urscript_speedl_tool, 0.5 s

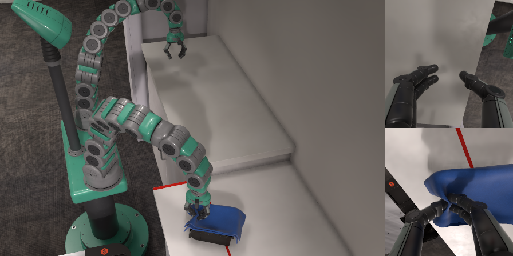R 44 1204 854, 0 100 0, 99 0 -15, 0, tips 0 -10 145, 12 5 146, -12 7 145. L -71 1044 1771, 0 100 0, -95 0 -32, 40, tips 0 29 146, 12 -28 146, -12 -28 147. Camera 1298, 1 66 75, 100 -2 0

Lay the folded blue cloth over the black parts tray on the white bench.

speedl(in_tool([0.000, -0.018, 0.000, 0.00, 0.00, -0.01]), a=5) # right
rq_move(97) # right
set_thumb([0.000, -0.137, 0.039]) # right
set_index([0.000, 0.130, 0.027]) # right
set_middle([0.000, 0.121, 0.025]) # right
speedl(in_tool([0.000, 0.000, 0.000, 0.00, 0.00, 0.00]), a=5) # left
rq_move(175) # left
set_thumb([0.000, 0.000, 0.000]) # left
set_index([0.000, 0.000, 0.000]) # left
set_middle([0.000, 0.000, 0.000]) # left
